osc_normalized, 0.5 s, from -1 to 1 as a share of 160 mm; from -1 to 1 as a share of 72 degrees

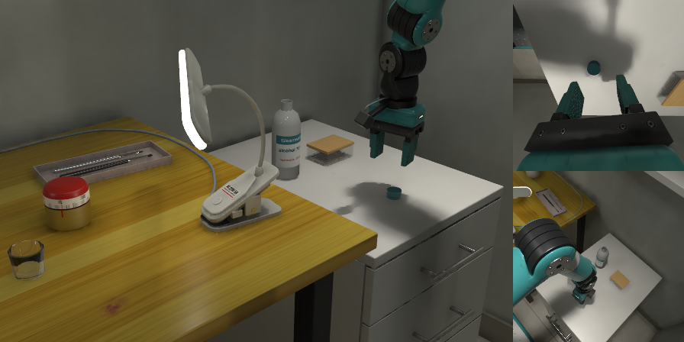R 639 -155 92, 1 1 -100, 98 21 1, 54. Camera -65 829 588, 68 -61 -41, -67 -75 0

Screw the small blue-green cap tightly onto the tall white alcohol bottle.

[-0.041, -0.027, -0.159, 0.000, 0.010, 0.110, -0.15]
